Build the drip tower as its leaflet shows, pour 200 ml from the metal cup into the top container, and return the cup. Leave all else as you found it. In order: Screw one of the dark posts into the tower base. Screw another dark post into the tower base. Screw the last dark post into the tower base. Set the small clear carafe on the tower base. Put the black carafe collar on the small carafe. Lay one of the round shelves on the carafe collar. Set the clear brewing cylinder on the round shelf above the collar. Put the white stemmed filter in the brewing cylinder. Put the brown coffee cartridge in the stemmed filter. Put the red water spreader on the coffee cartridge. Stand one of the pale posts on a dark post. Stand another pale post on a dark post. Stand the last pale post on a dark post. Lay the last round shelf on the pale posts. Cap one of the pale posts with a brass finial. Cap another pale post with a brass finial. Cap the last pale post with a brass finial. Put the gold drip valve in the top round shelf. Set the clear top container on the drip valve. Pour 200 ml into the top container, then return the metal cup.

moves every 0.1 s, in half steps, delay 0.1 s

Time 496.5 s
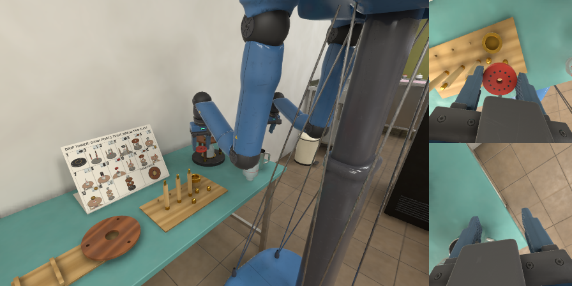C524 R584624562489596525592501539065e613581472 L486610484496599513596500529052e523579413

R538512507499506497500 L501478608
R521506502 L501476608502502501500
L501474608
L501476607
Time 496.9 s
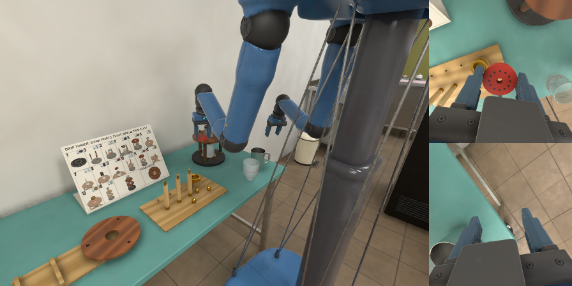C524 R590627563491597524593500536065e613581471 L486605508496599513596500528052e516572433

R500500500 L506478606
L510480606
L512484607
L515488606
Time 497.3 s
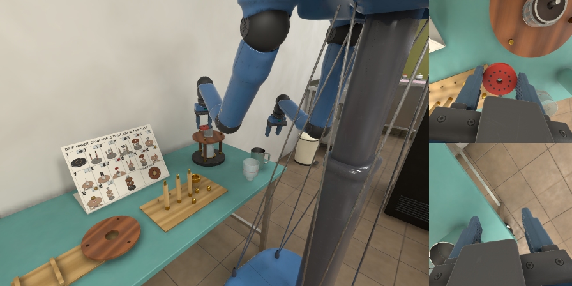C524 R590627563491597524593500536065e613581471 L487601531496599513596500528052e513560452

L517490600502502501500
L517494585
L514500571
L510508550
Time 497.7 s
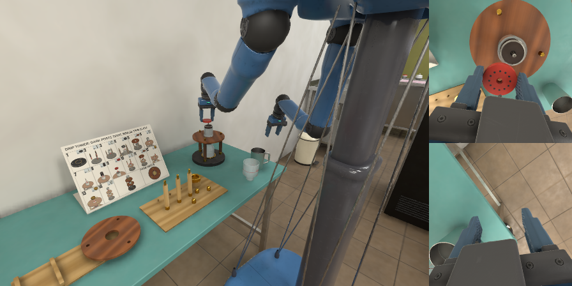C524 R590627563491597524593500536065e613581471 L491600551496599513596500527052e513544468

L507510531
L505508515
hold
hold
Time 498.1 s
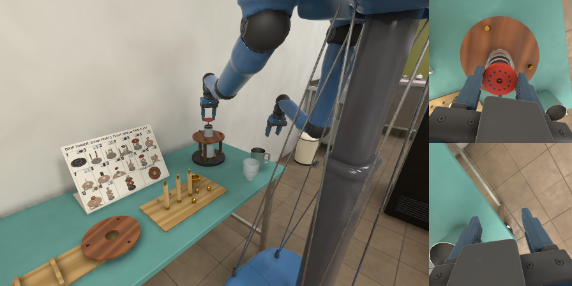C524 R590627563491597524593500536065e613581471 L492601557496599513596500527052e513539472

hold
L498508499
L497516501
L499516502
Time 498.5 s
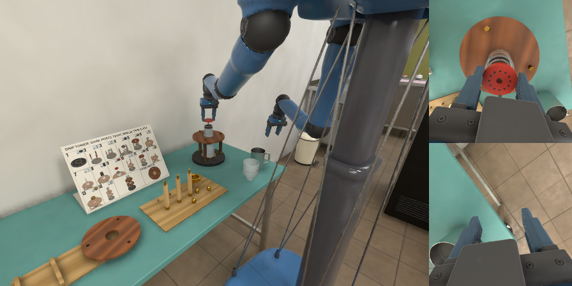C524 R590627563491597524593500536065e613581471 L492603557496599513596500527052e513538472

L500512500
L501510498
L501508498
hold
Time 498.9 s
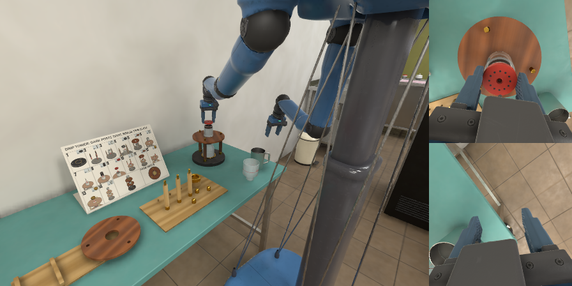C524 R590627563491597524593500536065e613581471 L492606557496599513596500527052e513538472

hold
hold
L500508500
L500516500
L500514500
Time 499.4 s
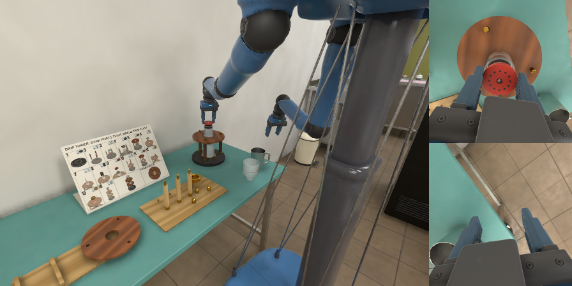C524 R590627563491597524593500536065e613581471 L492607557496599513596500527052e513537473

L500510500500500500517
L500506500
hold
hold
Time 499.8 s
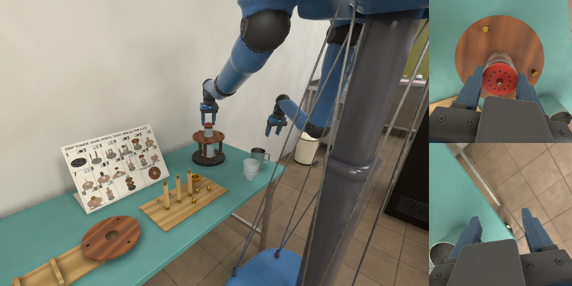C524 R590627563491597524593500536065e613581471 L492609557496599513596500527052e512536473

hold
hold
L500496500500500500475
L500478496
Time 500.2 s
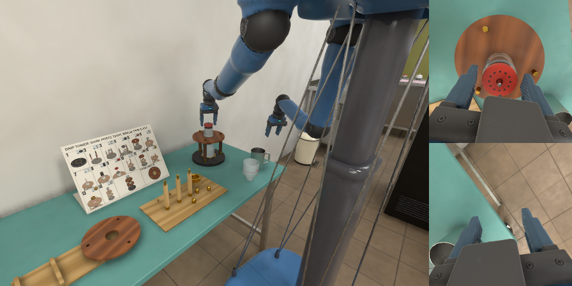C524 R590627563491597524593500536065e613581471 L492609557496599513596500527069e512536473

L499462491
L496462472
L492468451503500499500
L484480424
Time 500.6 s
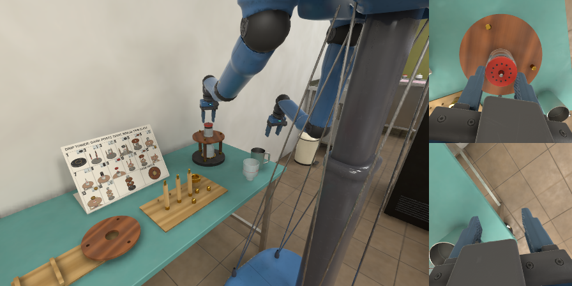C524 R591627563491597524593500536065e613581471 L491602553496599514596500527044e513547466

R501498498 L479492405
L474504396500498500500
L474510396
L474514396500498500500
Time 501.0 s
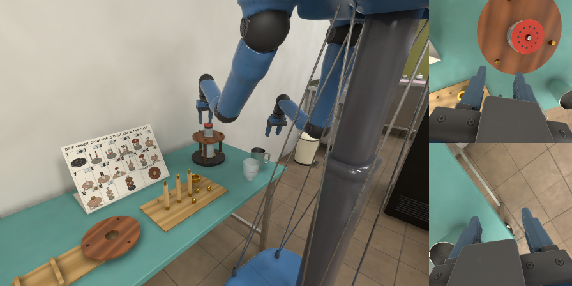C524 R591627563491597524593500536065e613581471 L487601533496599516596500528044e513563448

L471518397
L468522400500500500500
L467524402502500501500
L466524399
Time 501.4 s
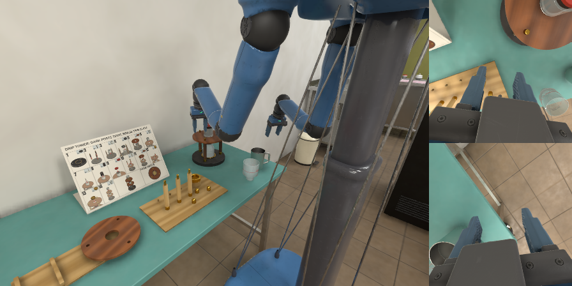C524 R591627563491597524593500536065e613581471 L480604511496598517596499528044e515573430

L465524401499498502500
L462524404
L462524404500498500500
L462524404
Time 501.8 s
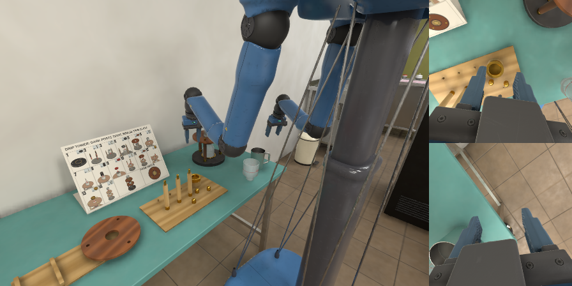C524 R591627563491597524593500536065e613581471 L472610489495598518596500529044e518578414

L460522403
L461518401499498502500
L463514402
L464514403
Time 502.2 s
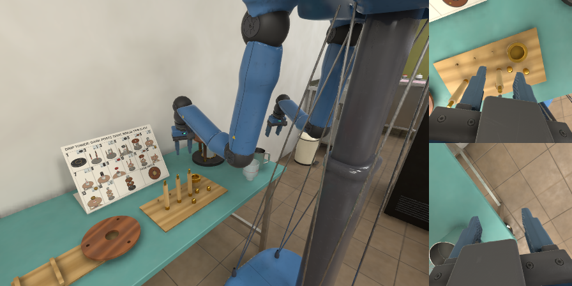C524 R591627563491597524593500536065e613581471 L464614467495598518595500531044e523580403

L464516403500500500500
L464516405500498500500
L466518410
L470520425
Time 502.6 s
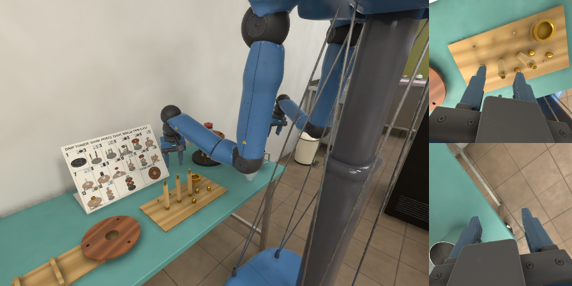C524 R591627563491597524593500536065e613581471 L456617446495598519595499531044e528581398

L477522441
L483524463
L489526480
L495516491
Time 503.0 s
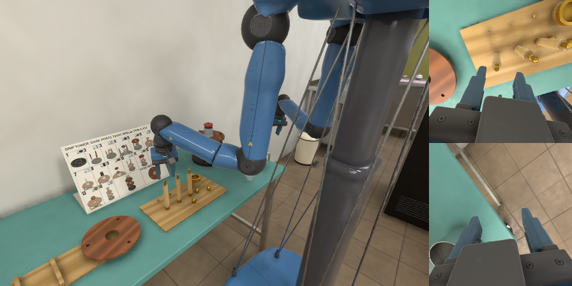C524 R591627563491597524593500536065e613581471 L452623435495598519595499531044e529581397

hold
hold
L498516504
L497536507
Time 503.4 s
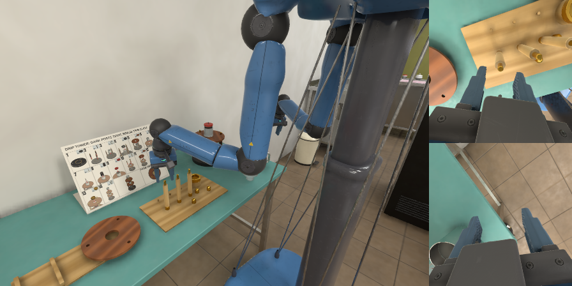C524 R591627563491597524593500536065e613581471 L452624434494598518595500531044e529581397

L498550510
L497556512
L498552510
L497542507
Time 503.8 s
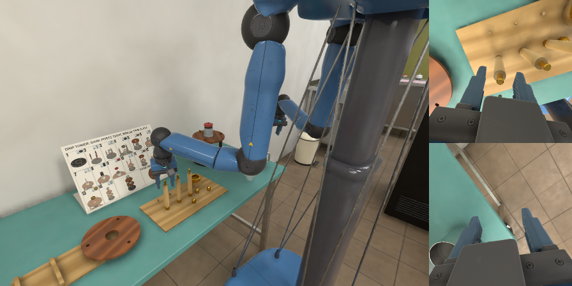C524 R591627563491597524593500536065e613581471 L451636436495598518595499531044e529581398

L498532506
L498522504
L499510502
hold
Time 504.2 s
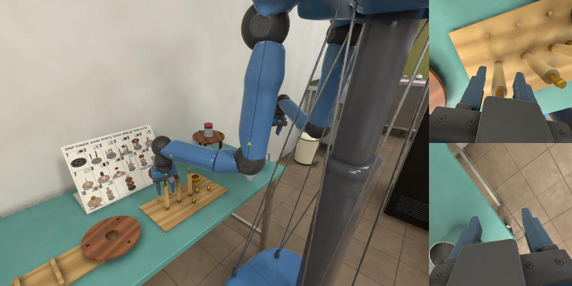C524 R591627563491597524593500536065e613581471 L451642438494598518595500531044e528581398

L500500500
L500500500500500500460
L500500500500500500460
L500500500500500500460
L500500500500500500460
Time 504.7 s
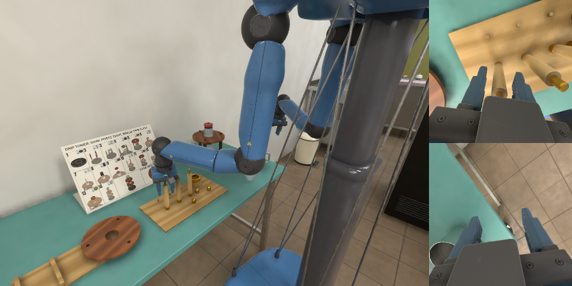C524 R591627563491597524593500536065e613581471 L451643438494598518595500531027e528581398

L500498500500500500473
hold
L500488500
L500466500
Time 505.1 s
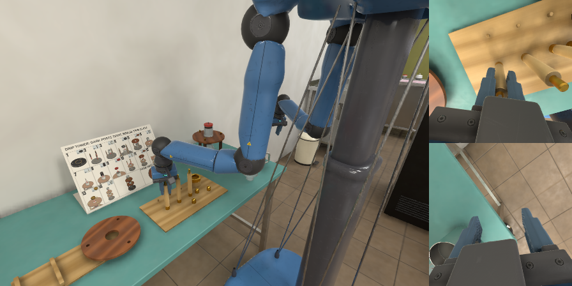C524 R591627563491597524593500536065e613581471 L450642438494598518595500531019e528581398

L500444500
L500424500
L500422511502500501500
L496436531
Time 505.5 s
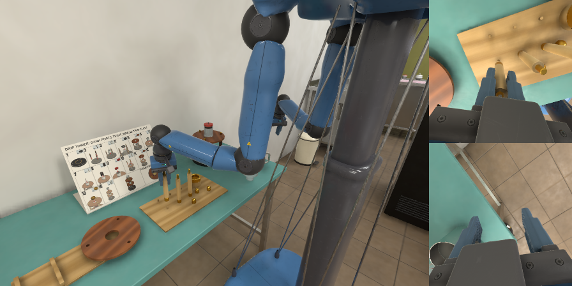C524 R591627563491597524593500536065e613581471 L450627438494598519595500532019e527581398

L493448558502500501500
L493452579504502500500
L495454591504502500500
L497456596504502502500
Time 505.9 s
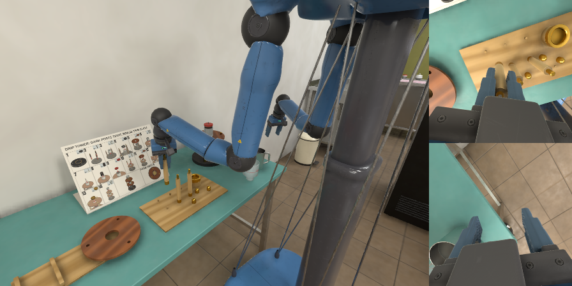C524 R591627563491597524593500536065e613581471 L449616454494598520595500531019e519580403

L503460598504502502500
L510462597
L517462596
L526464595504502500500
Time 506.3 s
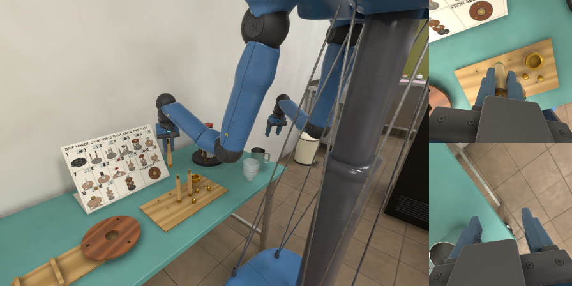C524 R591627563491597524593500536065e613581471 L451607476493597522595500530019e511577414

L536468591
L546470588
L552468584500502500500
L557468582
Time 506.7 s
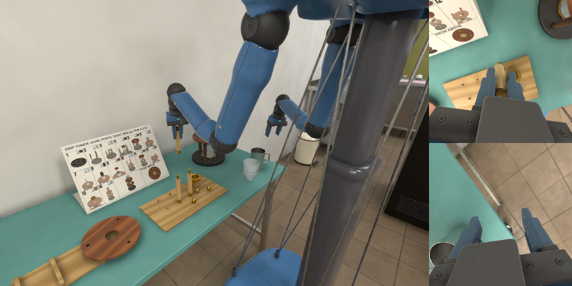C524 R591627563491597524593500536065e613581471 L460601496493597523596500529019e509574424

L558470580
L558470580
L557468582498502499500
L555468581
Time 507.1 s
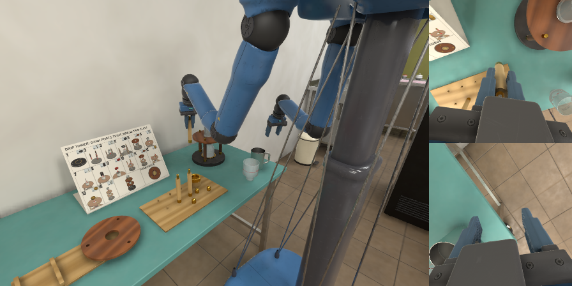C524 R591627563491597524593500536065e613581471 L473594514493597522596500528019e510569436

L553468582498502499500
L550472579498502499500
L542480571498500499500
L535488562498500499500
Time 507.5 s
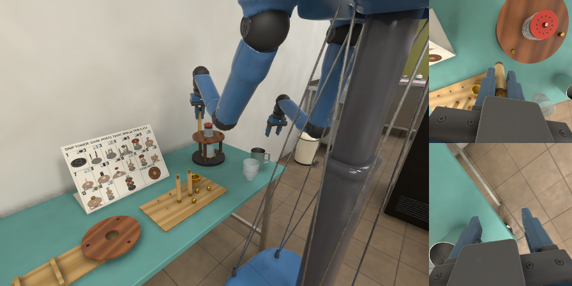C524 R591627563491597524593500536065e613581471 L483589532494598520596500528019e512561450

L527500546498502499500
L517512527499502497500
L508514512
L503508503500500500500
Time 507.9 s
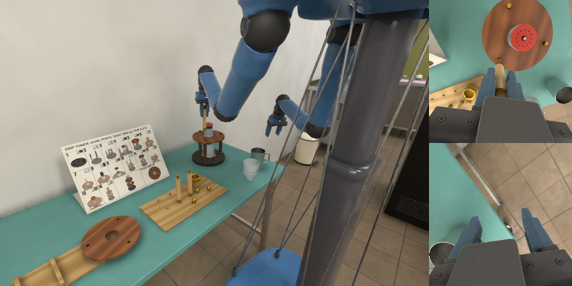C524 R591627563491597524593500536065e613581471 L487590539495598518596500527019e512557455

hold
hold
hold
L498498499
hold
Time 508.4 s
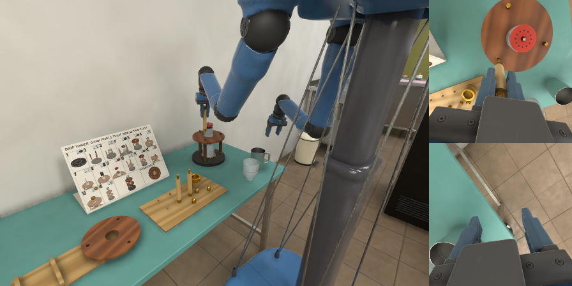C524 R591627563491597524593500536065e613581471 L487591539495598518596500527019e513557455

hold
L499498497
hold
hold
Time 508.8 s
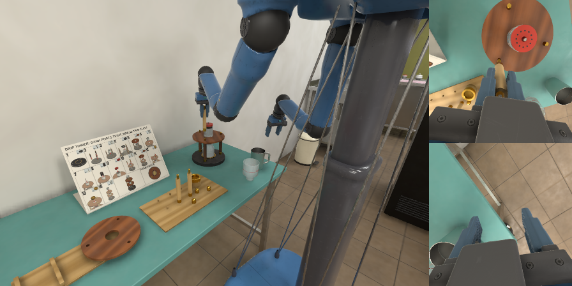C524 R591627563491597524593500536065e613581471 L487590539495598518596500527019e512557455

hold
L502514501
L504528502
L502534501
L500534500
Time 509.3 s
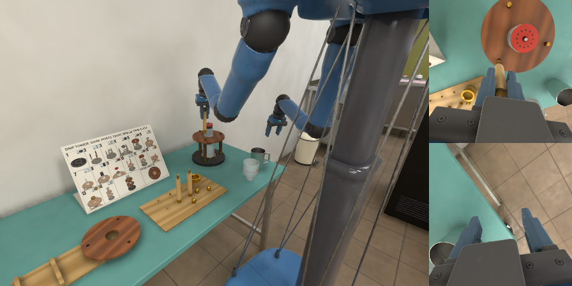C524 R591627563491597524593500536065e613581471 L487594539495598518596500527019e513558454

L500530500
L500524500
L500518500
L500512500
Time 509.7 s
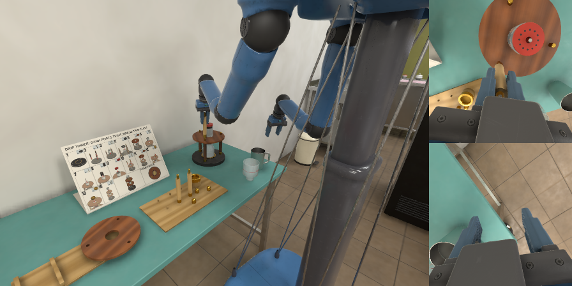C524 R591627563491597524593500536065e613581471 L487601539495598518596500527019e513559453

L500510500
L500508500
hold
hold
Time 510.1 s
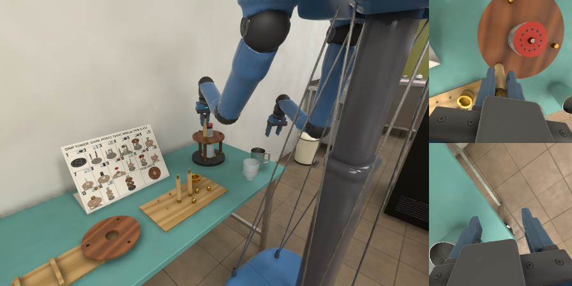C524 R591627563491597524593500536065e613581471 L487603539495598518596500527019e513559453

hold
hold
hold
L503500499
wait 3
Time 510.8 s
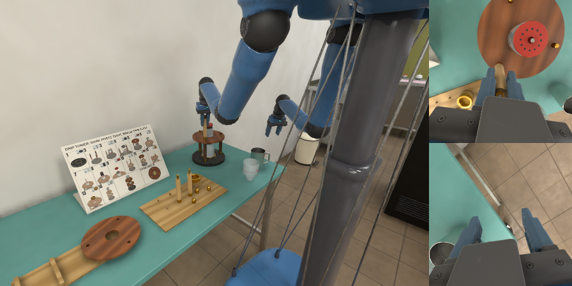C524 R591627563491597524593500536065e613581471 L487603539495598518596500527019e513560453

L502504501
L502510501
L500510500
L500508500501500498518
L500506500
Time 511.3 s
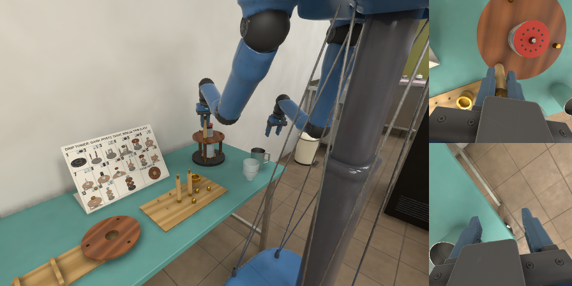C524 R591627563491597524593500536065e613581471 L487605539495598518596500527019e513560453

hold
hold
hold
hold
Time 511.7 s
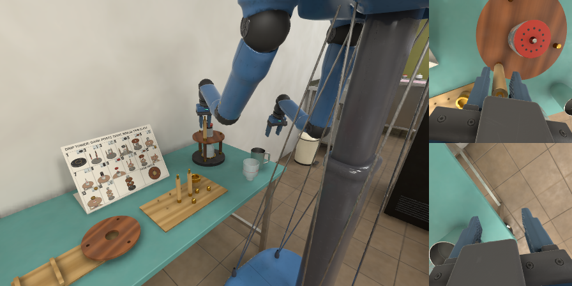C524 R591627563491597524593500536065e613581471 L488606539495598518596500527037e513560453

L501494498
L502476494
L504454491
L504430486
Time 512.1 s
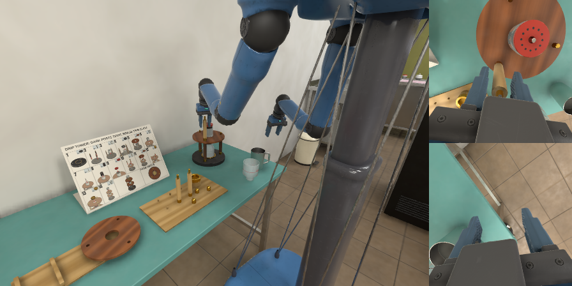C524 R591627563491597524593500536065e613581471 L488602538495598518596499527037e513560453

L502418484
L499430480502500501500
L496454472506500502507
L487480447507498503500
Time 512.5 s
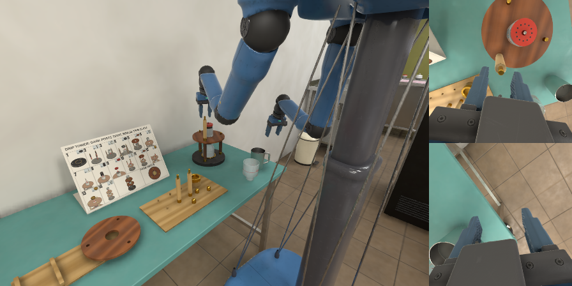C524 R591627563491597524593500536065e613581471 L488587535495598520596500527037e513561451

L478500422510498502500
L475518408510498502500
L477528404507498503500
L478534407506498502500
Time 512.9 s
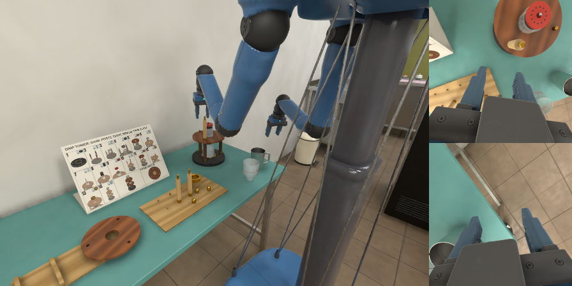C524 R591627563491597524593500536065e613581471 L484588517492596527596500528044e515572434

L482540408506500502500
L483544406504500502500
L480544407502498501500
L478542407
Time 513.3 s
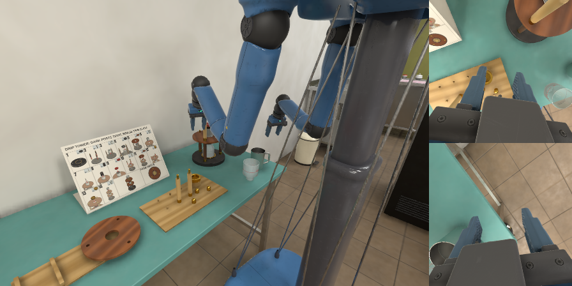C524 R591627563491597524593500536065e613581471 L480597497491595531596500529044e520579414

L476542406498498499500
L473540409496498498500
L471538408496498500500
L469538407494498500500
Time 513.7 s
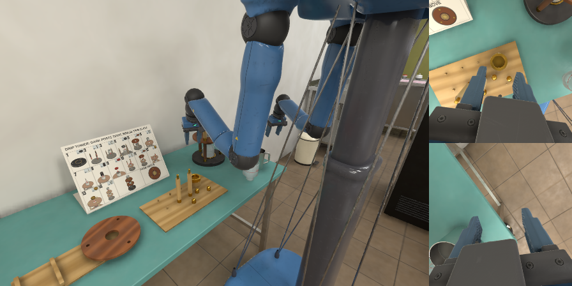C524 R591627563491597524593500536065e613581471 L474606476491595530595499530044e528581400

L467540408492500499500
L467540413490500498500
L469540418490498498500
L472540432490498498500
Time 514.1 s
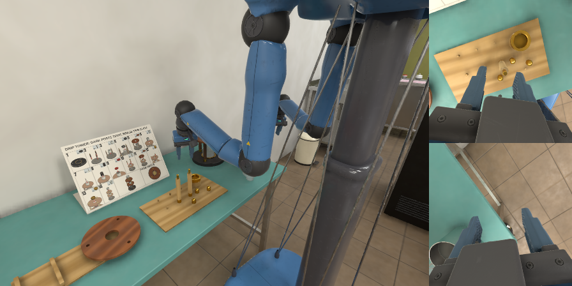C524 R591627563491597524593500536065e613581471 L467614456493597525595499530044e533581395

L478538450492498499500
L485534468492498499500
L492528484494500500500
L496516494496500500500
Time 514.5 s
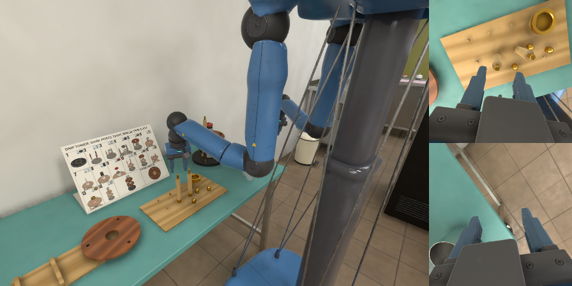C524 R591627563491597524593500536065e613581471 L463623446494598519595500531044e534581395

hold
hold
L498516504
L497536507
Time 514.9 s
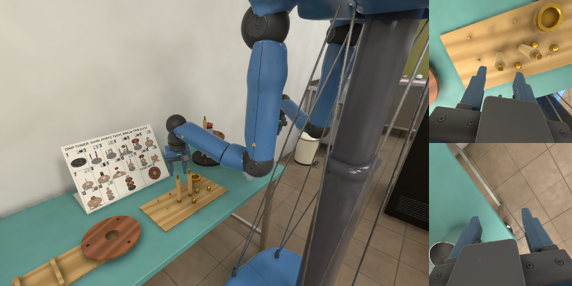C524 R591627563491597524593500536065e613581471 L463624446494598518595500531044e534581395

L496550509
L495556511
L495552511
L497542507
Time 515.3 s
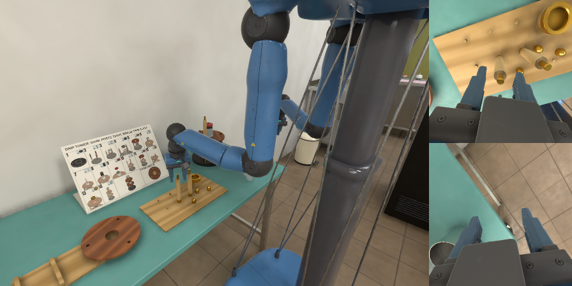C524 R591627563491597524593500536065e613581471 L462636448494598518595500531044e533581395

L498532506
L498522504
L499512502
hold
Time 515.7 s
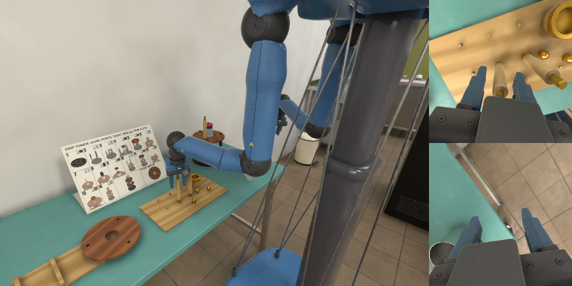C524 R591627563491597524593500536065e613581471 L461642449494598518595500531044e532581396

hold
L500498500500500500460
L500498500500500500460
L500498500500500500460
L501500498500500500460
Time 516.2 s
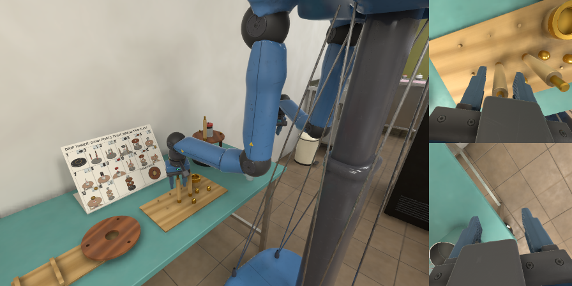C524 R591627563491597524593500536065e613581471 L461642449494598518595500531033e532581396

hold
hold
L500496500
L500478500
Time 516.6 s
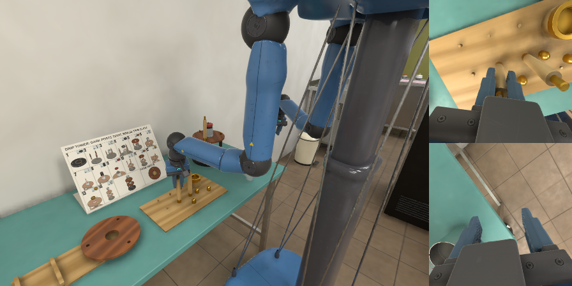C524 R591627563491597524593500536065e613581471 L462642449494598518595500531019e533581396

L500452500
L502430501
L500418504
L496424524503500499500
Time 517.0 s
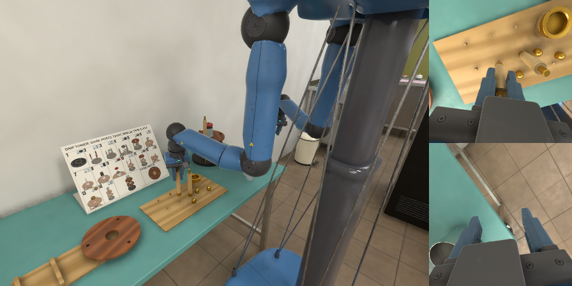C524 R591627563491597524593500536065e613581471 L462628450493598518595501531019e532581396

L495436550506502500500
L495442574
L501446591506502500500
L511450598
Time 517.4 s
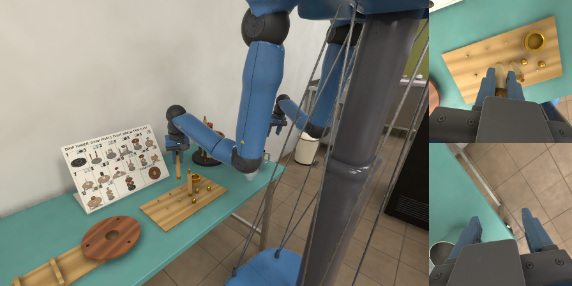C524 R591627563491597524593500536065e613581471 L461615465493597522595500530019e524581403

L521454595504500502500
L535456593506500502500
L548458587
L560460581504502500500
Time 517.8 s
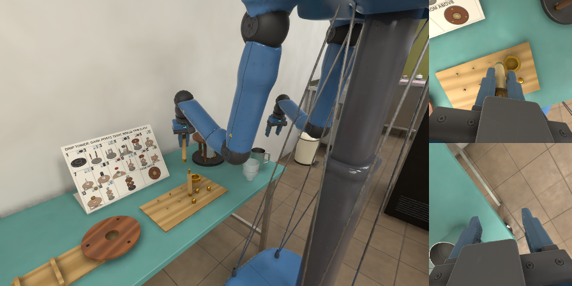C524 R591627563491597524593500536065e613581471 L468605485492597524595500530019e518579412

L568462576
L572464573
L572466573
L571468575500502500500
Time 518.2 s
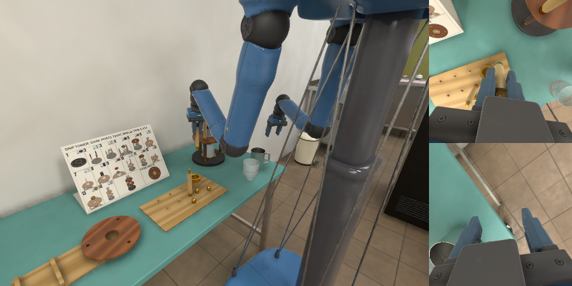C524 R591627563491597524593500536065e613581471 L483597502492596525595500530019e519577422

L567468578
L563468582
L557470586499502497500
L549472592
